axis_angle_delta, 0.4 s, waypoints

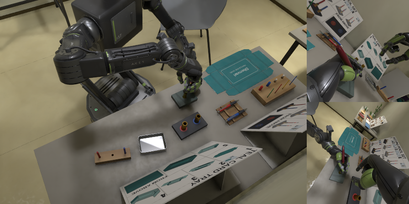R 492 -87 925, 1 -3 -100, 56 83 -2, 12, tips 15 27 124, 15 66 125, 6 44 74, -10 40 66, -22 39 60. L 486 -54 819, 0 -100 0, -100 0 0, 0, tips 17 -49 122, 24 -55 126, 6 -45 123, -10 -41 58, -21 -40 52. Base. Camera 706 -637 1640, -30 45 -84, 81 59 3

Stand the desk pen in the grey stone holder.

right position: -0.3 -14.1 5.2; rotation: -0.11 -0.15 -0.98 24.0; gripper: 1.3; thumb: 0.0 0.0 0.0; index: 0.0 0.0 0.0; middle: 0.0 0.0 0.0; ring: 0.0 0.0 0.0; little: 0.0 0.0 0.0
left position: 0.0 0.0 0.0; thumb: -0.1 -0.5 -0.2; index: -0.2 0.8 -0.3; middle: 0.0 -0.1 0.0; ring: 0.0 -0.2 -0.1; little: 0.0 -0.1 -0.1
